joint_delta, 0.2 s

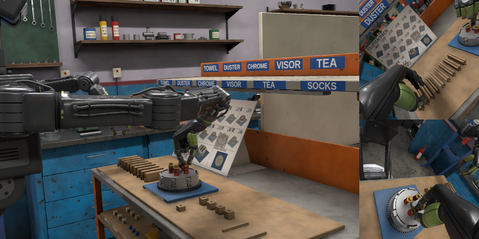R joints 86 14 -84 45 121 -95 -97, 537 -64 110, 0 1 -100, -64 77 1, 0, tips 15 37 124, 17 56 125, 6 44 72, -10 40 63, -21 39 57. L joints 94 76 -86 122 76 -65 35, 448 283 171, -2 -1 -100, -97 25 2, 21, tips 15 -29 125, 24 -65 126, 6 -64 125, -10 -41 66, -21 -39 59. Torso joints 430. Base. Camera -30 -1052 398, 48 87 -14, 87 -49 -5

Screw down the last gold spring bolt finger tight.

R500500500502500500501501t502518494i502484494m500500498r500500497l501500498 Lt500500500i500501500m500500500r500500500l500500500 B500500500
